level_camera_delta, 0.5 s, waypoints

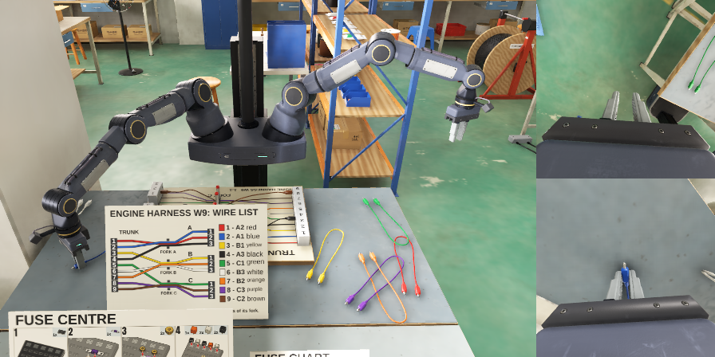R -574 865 922, 0 100 0, -71 0 71, 12. L 677 645 1332, 0 100 0, -92 0 -39, 23. Base. Camera 878, 0 52 85, 100 0 0

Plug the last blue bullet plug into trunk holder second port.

R501472501500500500489 L500500500 B500500500
